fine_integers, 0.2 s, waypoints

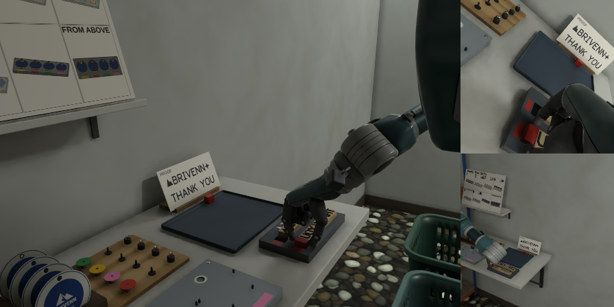R 302 -250 36, 2 0 -100, 100 -9 2, 15, tips 15 26 125, 15 68 126, 6 43 72, -10 40 62, -22 39 56. Base. Camera 87 390 412, 49 -83 -29, -87 -50 -3
30156,-25006,3556,23120,21054,296,1506,1451,2563,12455,1505,6832,12561,632,4307,7154,-979,4030,6192,-2157,3929,5648,0,0,0

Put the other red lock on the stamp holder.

30154,-25008,3560,23120,21054,296,1512,1468,2569,12458,1495,6865,12558,624,4331,7334,-977,4017,6529,-2137,3932,5891,-13,12,0
